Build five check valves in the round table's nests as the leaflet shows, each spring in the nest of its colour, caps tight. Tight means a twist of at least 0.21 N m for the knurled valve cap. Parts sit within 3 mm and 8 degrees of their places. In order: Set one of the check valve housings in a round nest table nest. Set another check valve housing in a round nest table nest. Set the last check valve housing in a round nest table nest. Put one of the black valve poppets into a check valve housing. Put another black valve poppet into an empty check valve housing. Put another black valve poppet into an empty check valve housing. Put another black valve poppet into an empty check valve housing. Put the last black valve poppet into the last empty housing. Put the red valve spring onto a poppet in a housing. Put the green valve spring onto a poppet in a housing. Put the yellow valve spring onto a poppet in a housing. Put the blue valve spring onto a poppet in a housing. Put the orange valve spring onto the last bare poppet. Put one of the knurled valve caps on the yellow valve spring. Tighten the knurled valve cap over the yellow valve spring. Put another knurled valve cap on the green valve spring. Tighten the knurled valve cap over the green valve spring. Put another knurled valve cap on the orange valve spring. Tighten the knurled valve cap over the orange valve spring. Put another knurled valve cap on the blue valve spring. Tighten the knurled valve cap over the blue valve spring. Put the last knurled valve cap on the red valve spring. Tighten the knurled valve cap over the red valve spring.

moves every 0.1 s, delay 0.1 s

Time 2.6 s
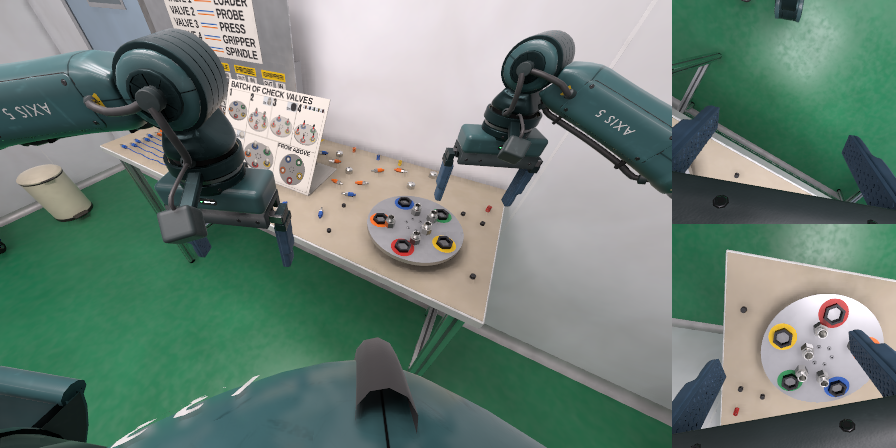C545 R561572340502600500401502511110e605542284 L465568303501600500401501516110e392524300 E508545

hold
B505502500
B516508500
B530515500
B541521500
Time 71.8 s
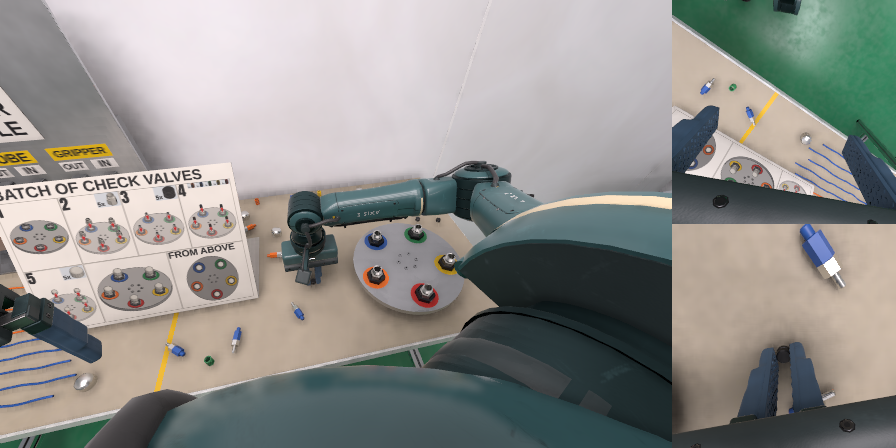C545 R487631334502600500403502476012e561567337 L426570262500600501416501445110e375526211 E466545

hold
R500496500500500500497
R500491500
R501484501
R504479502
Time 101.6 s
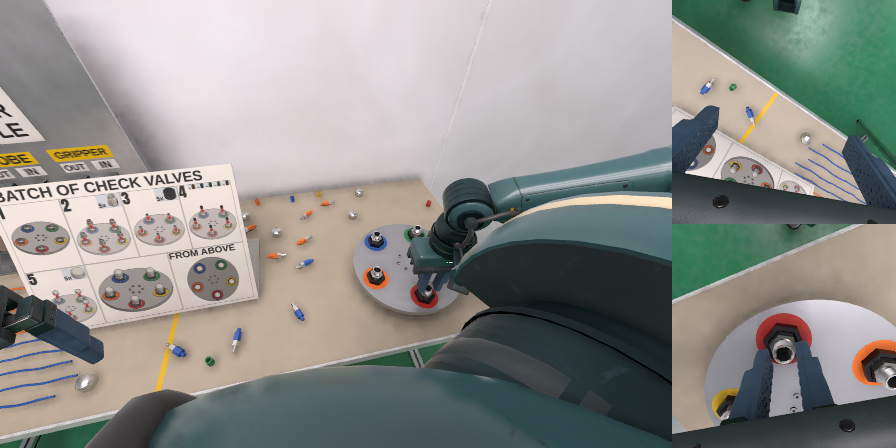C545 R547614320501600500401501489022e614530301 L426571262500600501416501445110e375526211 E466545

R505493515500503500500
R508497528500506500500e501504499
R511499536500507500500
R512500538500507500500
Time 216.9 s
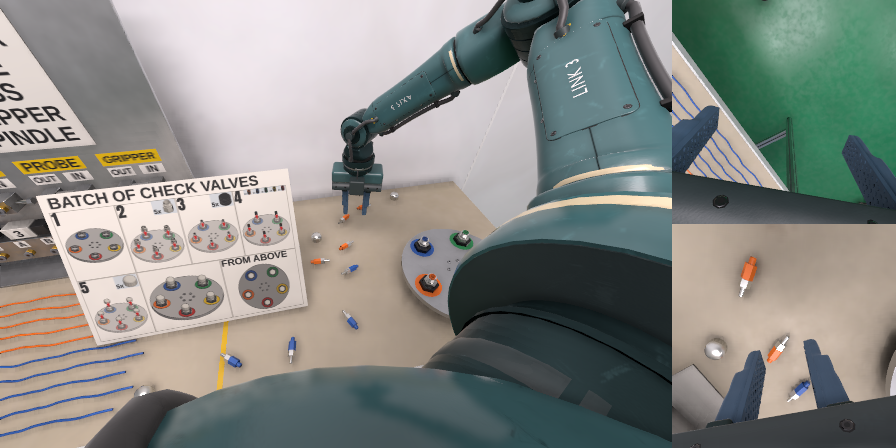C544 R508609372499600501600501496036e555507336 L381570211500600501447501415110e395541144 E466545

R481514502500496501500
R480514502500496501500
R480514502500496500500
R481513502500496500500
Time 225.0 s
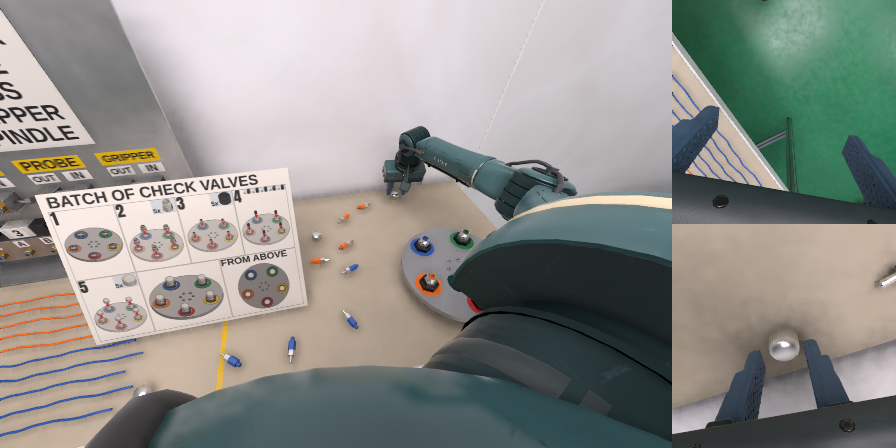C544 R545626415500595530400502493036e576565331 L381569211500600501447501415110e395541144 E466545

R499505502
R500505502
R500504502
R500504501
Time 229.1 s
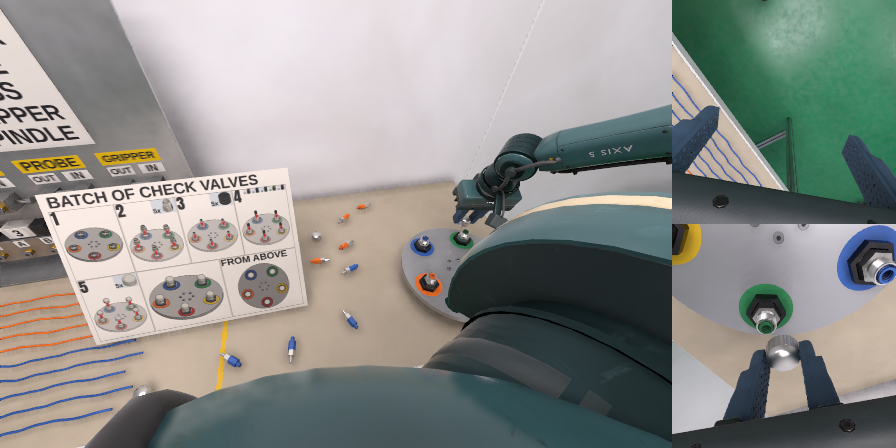C544 R575606362503595531400503501027e608510295 L381569211500600501447501415110e395541144 E466545

R502509499
R501507500
hold
hold
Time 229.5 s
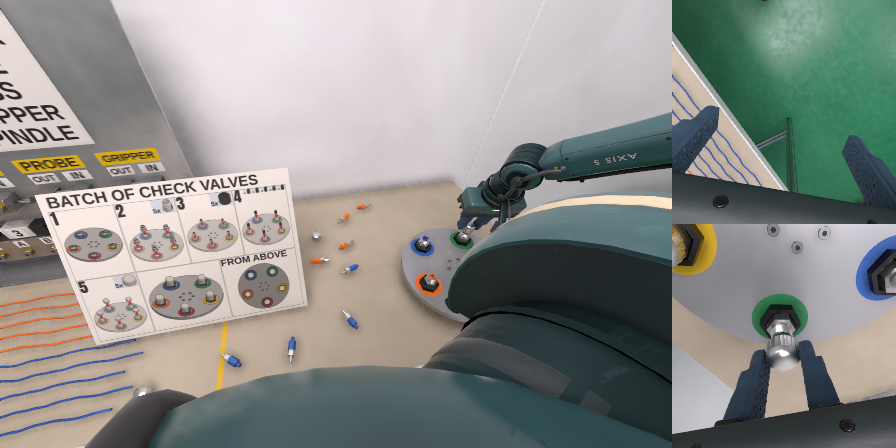C544 R577610361503595530400503500027e608511295 L381569211500600501447501415110e395541144 E466545

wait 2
R499500500
R499501499
R499502499
R500502499
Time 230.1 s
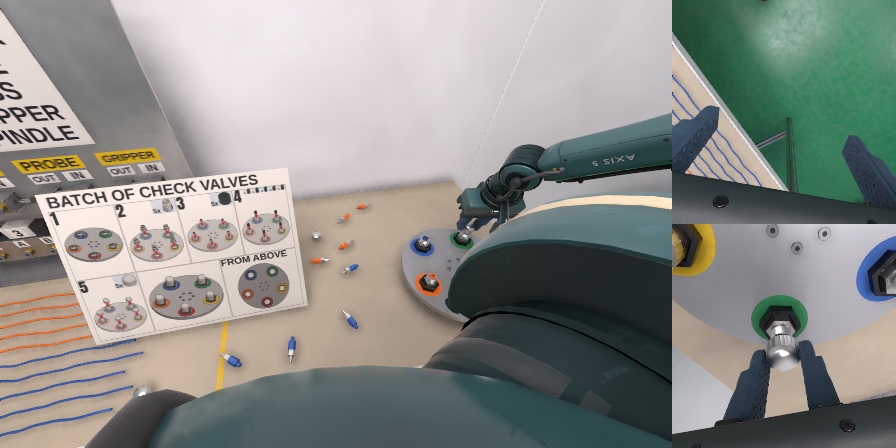C544 R577610361503595530400503501027e608511295 L381569211500600501447501415110e395541144 E466545

R500502499
R500502500
R500502500
R500502500
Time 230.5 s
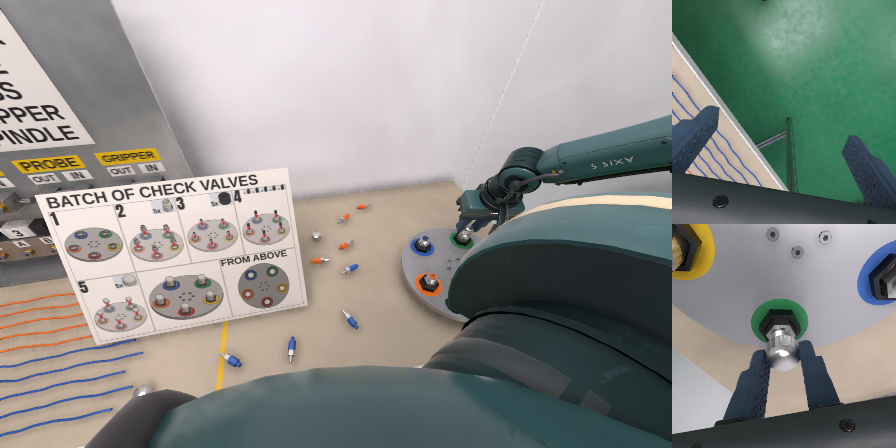C544 R577611360503595530400503500027e608511296 L381569211500600501447501415110e395541144 E466545

R500502500
R500502500
R500502500
R500502500
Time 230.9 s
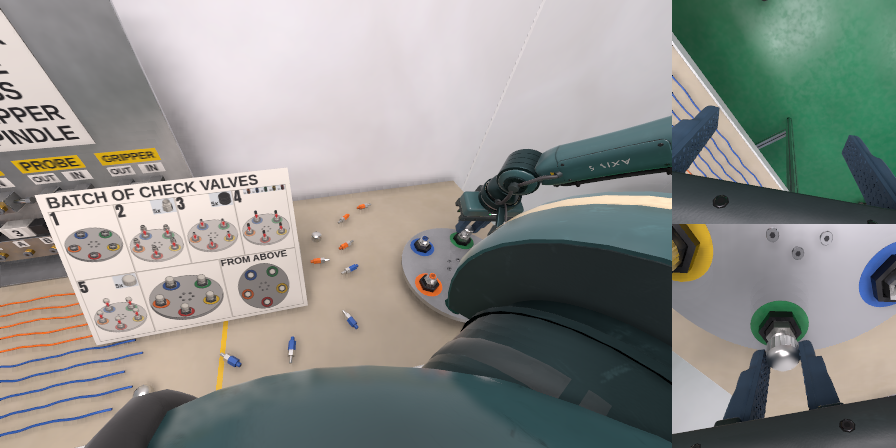C544 R577612360503595530400503501027e608512296 L381569211500600501447501415110e395541144 E466545

R500502500
hold
R500502500
R500502500
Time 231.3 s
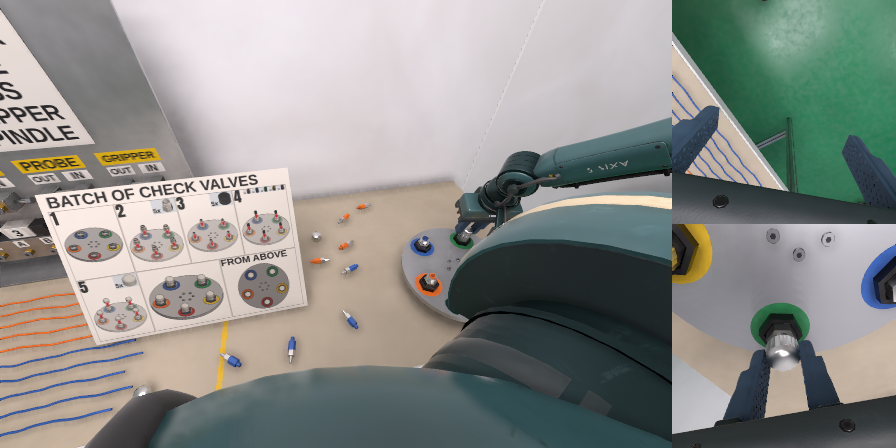C544 R577613360503595530400503501027e608512297 L381569211500600501447501415110e395541144 E466545

R500503499
R500504499
R500500500
hold
hold
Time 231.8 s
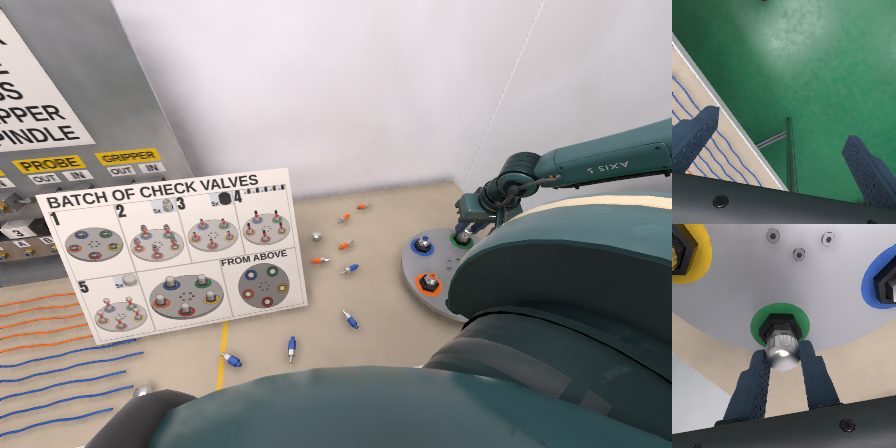C544 R578609358503595531400503501027e609509294 L381566210500600501447501415110e395538143 E466545

hold
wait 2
R500500500500500500514
R500500499500500500508
hold
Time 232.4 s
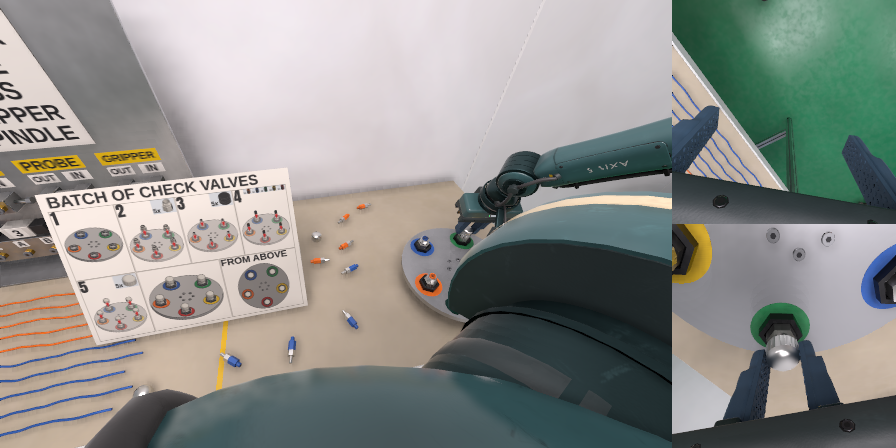C544 R577613360503595530400503501029e608512297 L381569211500600501447501415110e395541144 E466545

R500500500
R500500501499500500500
R500501500496500500500
R500501499493501501500
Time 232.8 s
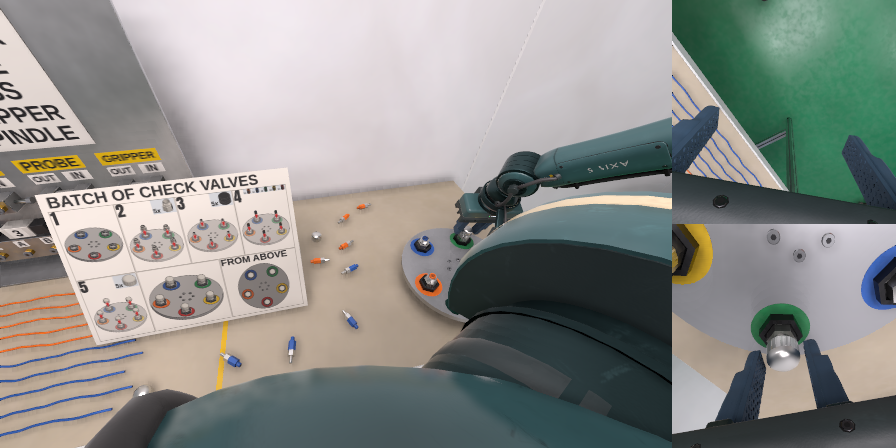C544 R577613360503595530400503501035e608512297 L381569211500600501447501415110e395541144 E466545

R500502499489501501500
R500502499487500500500
R500501498486500500500
R500500498487501501500
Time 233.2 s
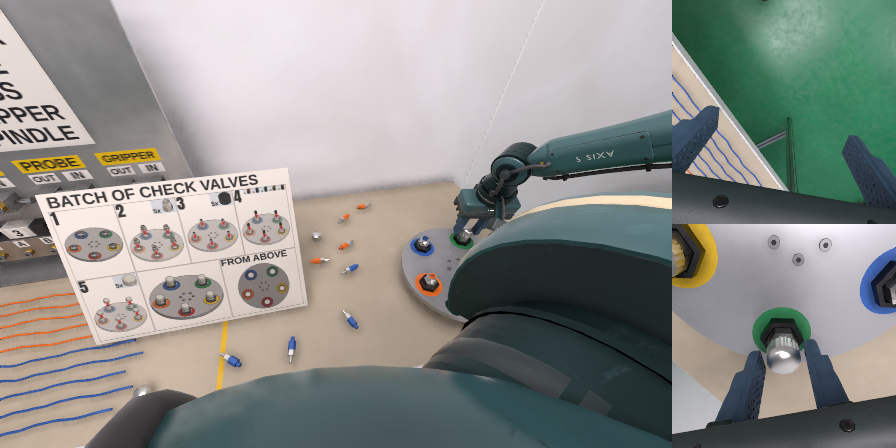C544 R577614360502599516400502501035e608516300 L381569211500600501447501415110e395541145 E466545

R499500499490501501500
R499500499494500500500
R500501499497500500500
hold
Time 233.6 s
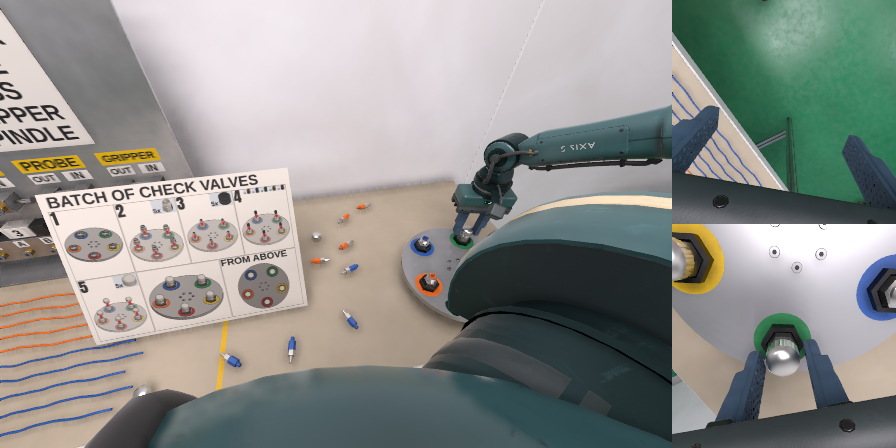C544 R577614359502600500400501501035e607520303 L381569211500600501447501415110e395541144 E466545

R500500500
hold
R500500501500500500496
R501500501
R501500501500500500490
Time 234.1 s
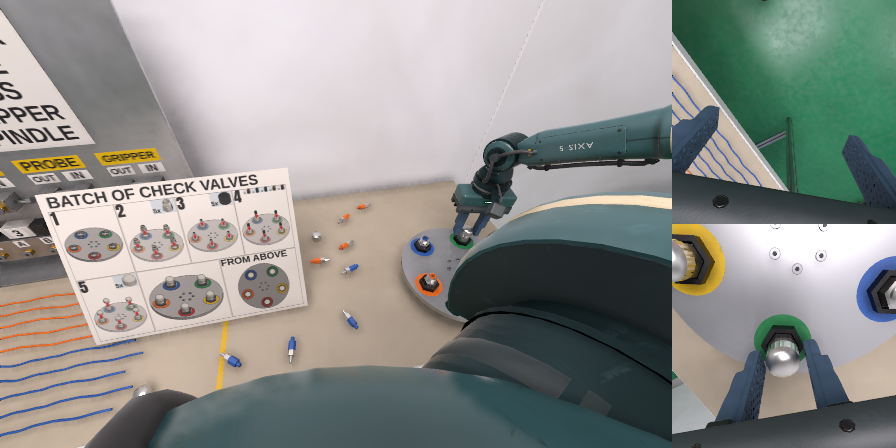C544 R577614359501600500400501502035e607520303 L381569211500600501447501415110e395541144 E466545

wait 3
R500500500500500500494
hold
hold
R500500500500505500500
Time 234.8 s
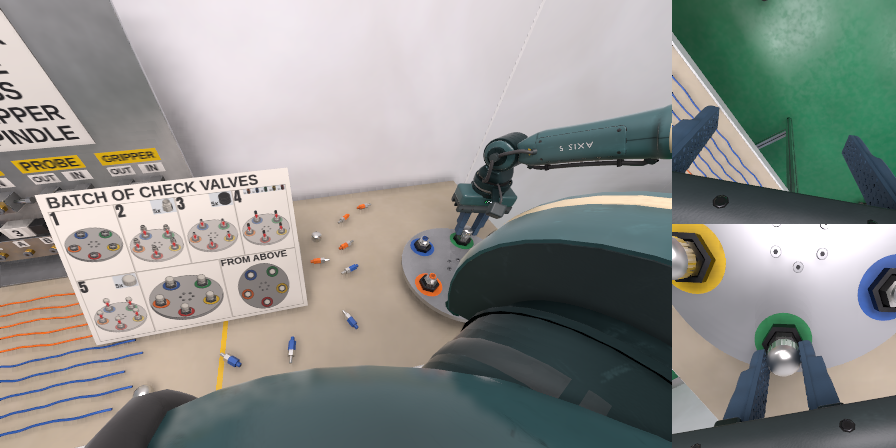C544 R577614360501600499400501502027e607520303 L381569211500600501447501415110e395541144 E466545

R500501500500516500500
R500502500500525500500
R500503500500529500500
R500503500500530500500
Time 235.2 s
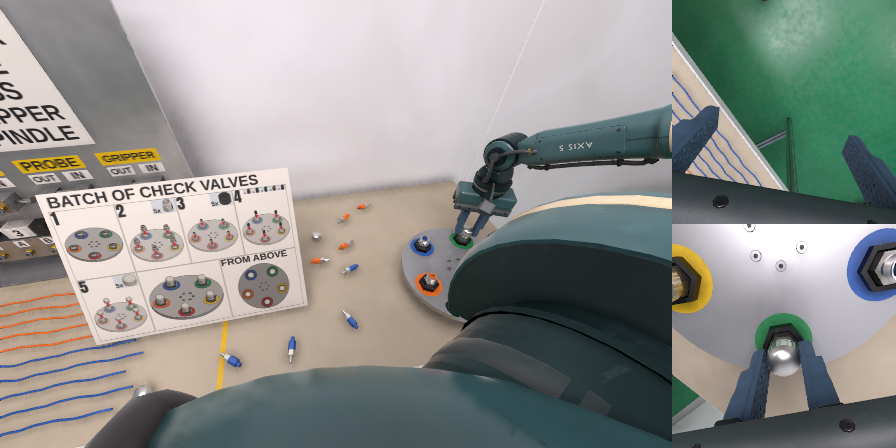C544 R577614360501600499404501528027e607520303 L381569211500600501447501415110e395541145 E466545

R500503500500530500500
R500502500500529500500
R500502500500529500500
R500502500500530500500
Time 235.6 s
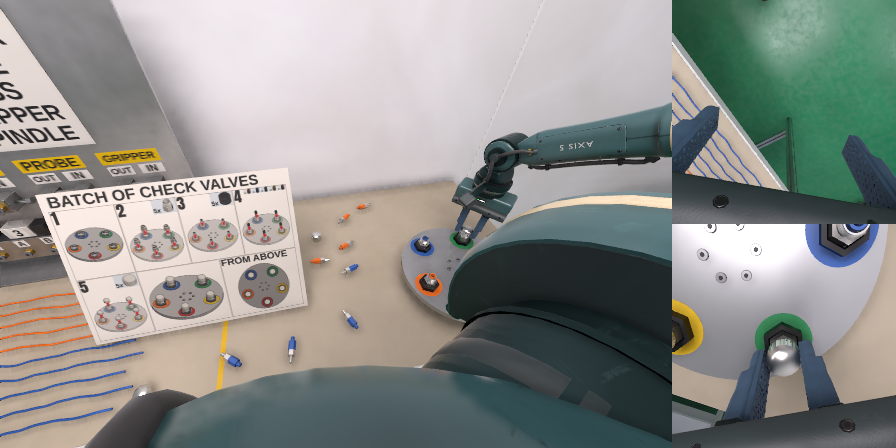C544 R578614360501600499425501566027e607520304 L381569211500600501447501415110e395541145 E466545

R500503500500530500500
R500502500500529500500
R500502500500529500500
R499502500500530500500
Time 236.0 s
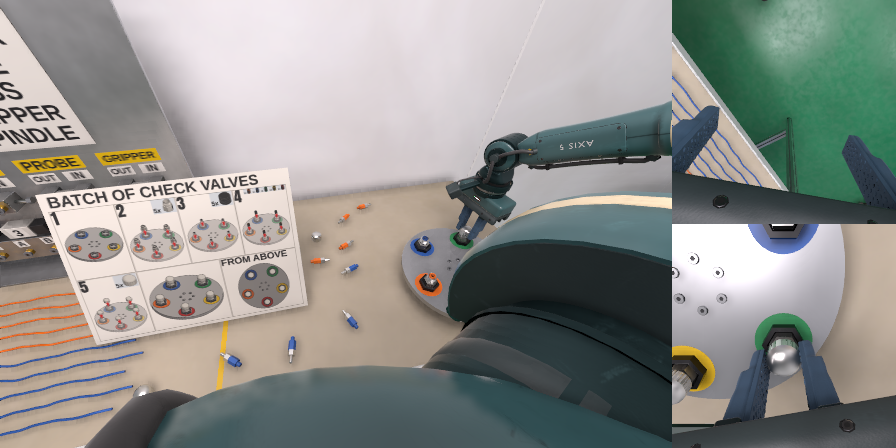C544 R579610357500600499456501590027e608515301 L381566210500600501447501415110e395538143 E466545

R499503501500530500500
R499502501500530500500
R500502501500530500500
R500502501500530501500
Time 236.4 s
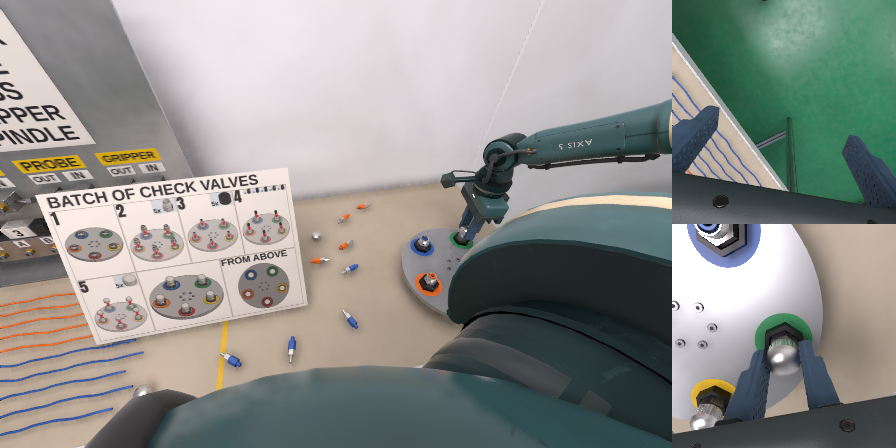C544 R579610357500600499498501600027e607515302 L381566210500600501447501415110e395538143 E466545

R500502501500530501500
R499502501500529500500
R499502501500529500500
R499502501500529500500
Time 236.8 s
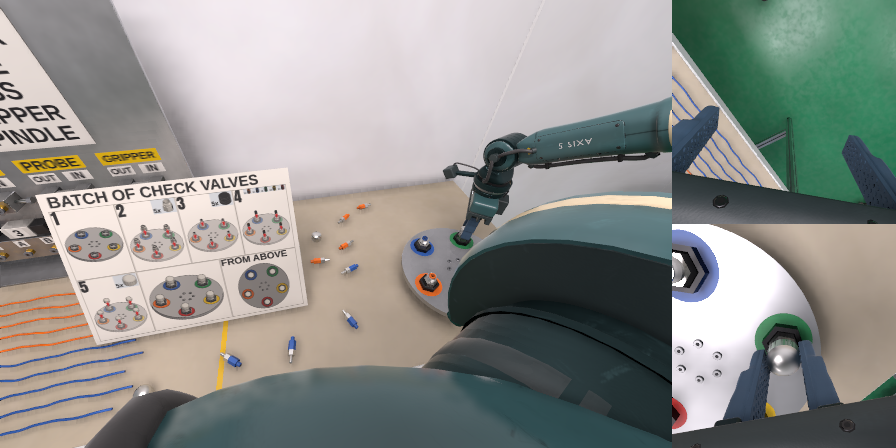C544 R579610357499600498546502589027e607514302 L381566210500600501447501415110e395538143 E466545

R499502501500529500500
R500502501500530501500
R500502501501530501500
R500502501501530500500
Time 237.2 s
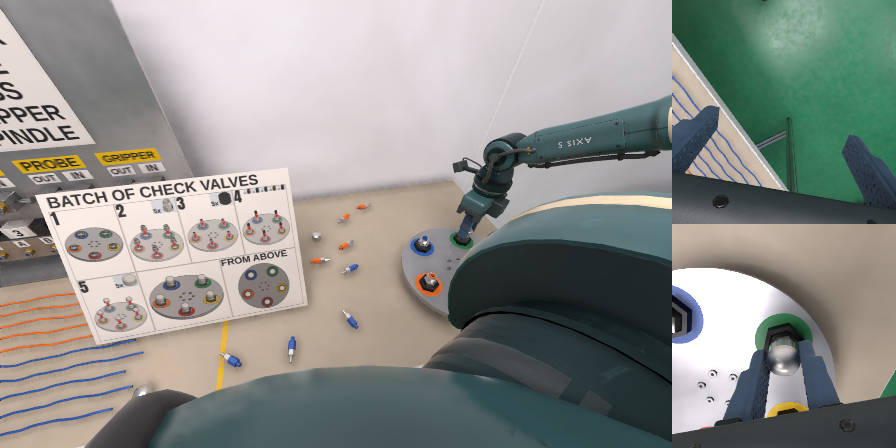C544 R579610357498600499580502560027e606513303 L381566210500600501447501415110e395538143 E466545

R500502501500530500500
R500503501500529500500
R500502501500529500500
R500502501500530500500
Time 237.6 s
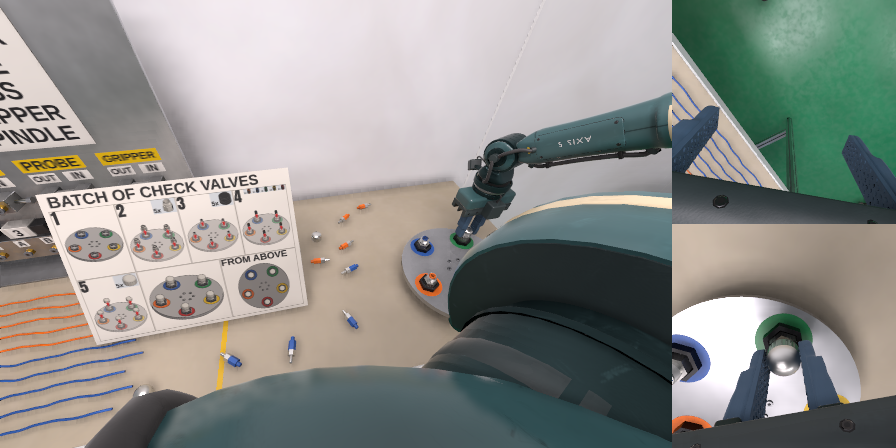C544 R578610357498600500597502526027e606512303 L381566210500600501447501415110e395538143 E466545

R500502501500530500500
R500502501500530500500
R500503501500530500500
R500502501500530500500
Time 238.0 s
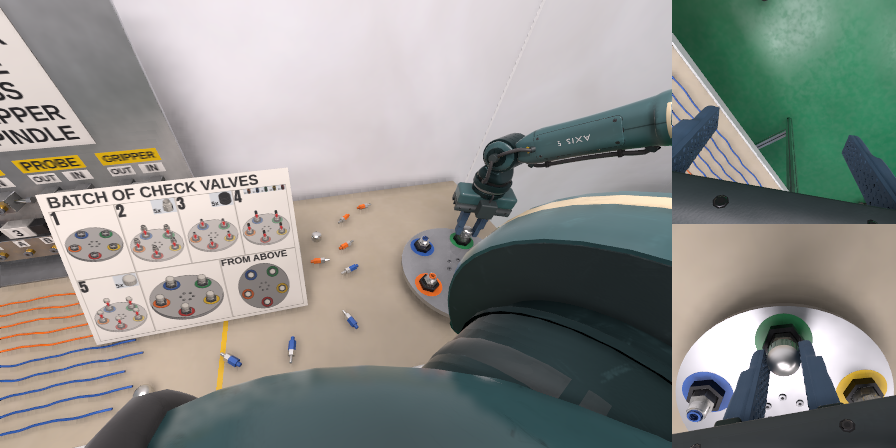C544 R578610357499600500598501482027e605511304 L381566210500600501447501415110e395538143 E466545

R500502501500529500500
R500502501500529500500
R500502501501530500500
R500502501501530500500
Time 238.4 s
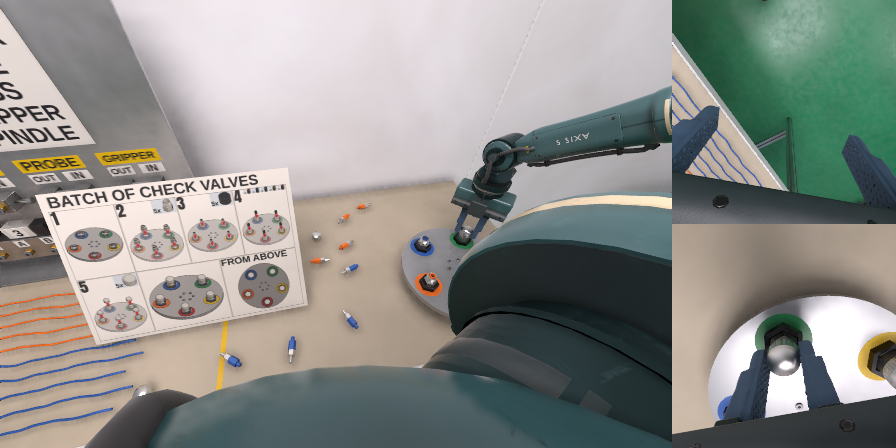C544 R578610357499600501578501438027e604511304 L381566210500600501447501415110e395538143 E466545

R500502501500530501500
R500502501500529501500
R501502501500529500500
R501503501500530500500
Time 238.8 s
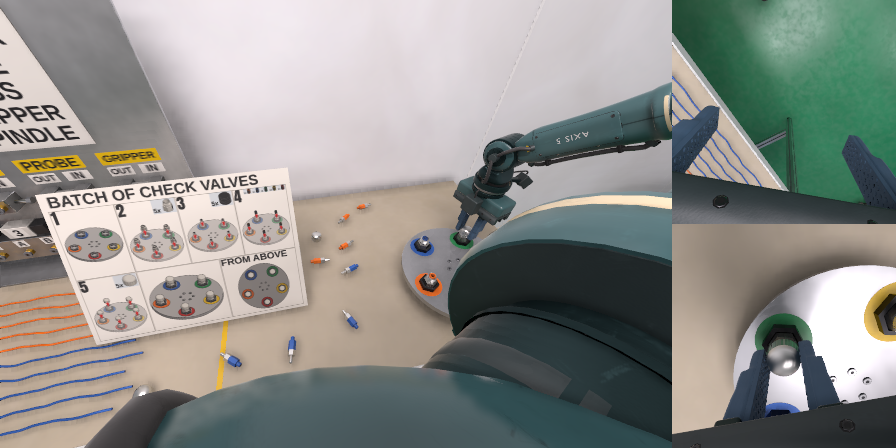C544 R578610357499600501549502413027e603509305 L381566210500600501447501415110e395538143 E466545

R501502501500530500500
R501502501500529500500
R501502501500529500500
R501502501500530500500
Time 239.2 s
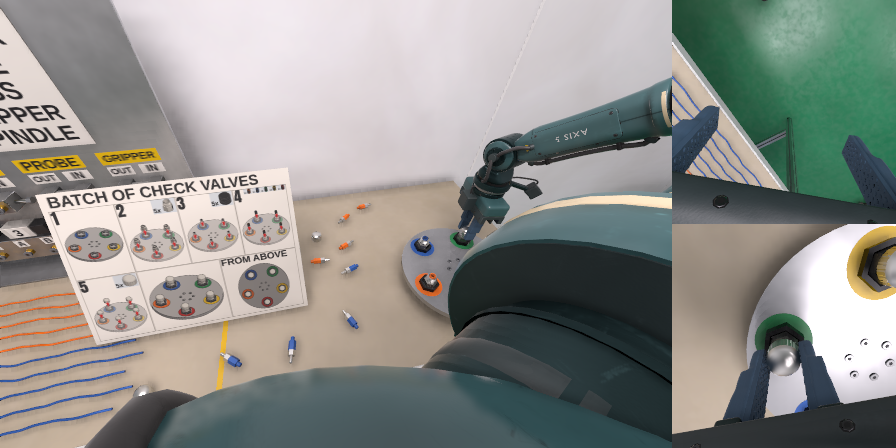C544 R577614359500600501502501400027e602512308 L381569211500600501447501415110e395541145 E466545

R501502501500530500500
R501503501500530500500
R501502501500529500500
R501502501500525499500
